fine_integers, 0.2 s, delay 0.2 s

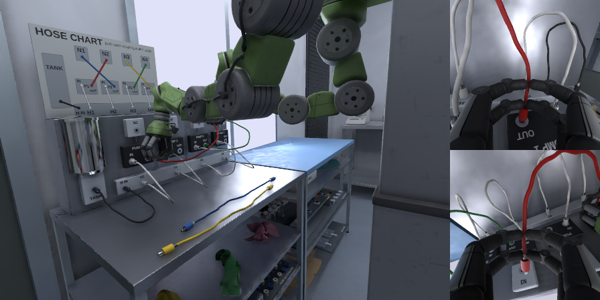R 548 -124 1104, 41 0 -91, 32 94 14, 1, tips 18 -10 131, 18 8 131, -18 9 130, -18 -10 130. L 624 108 985, 2 26 -96, -5 96 26, 1, tips 19 13 131, 18 -4 132, -18 -9 132, -18 10 132. Base. Camera -105 571 1163, 63 -75 -18, -77 -64 -5
54814,-12415,110440,4853,26811,1003,115,1847,-954,13063,1842,761,13075,-1842,890,13023,-1842,-1001,12998,62425,10768,98484,-805,30873,4107,50,1874,1275,13097,1842,-375,13161,-1842,-851,13169,-1842,955,13176,0,0,0

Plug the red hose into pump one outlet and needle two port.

54813,-12394,110445,4853,26825,1000,0,1846,-392,12732,1842,-180,12552,-1842,59,12585,-1842,-160,12563,62862,10744,98537,-791,30849,4088,0,1873,855,12875,1842,329,12737,-1842,-155,12800,-1842,223,12820,5,-3,0
